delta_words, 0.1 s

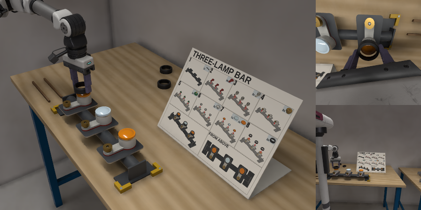R -275 586 1038, 0 100 -1, -78 1 63, 58. Base. Camera 711, 0 54 84, 100 1 0

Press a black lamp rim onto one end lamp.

R right 1 down 1 away 1 close 10 B500500500
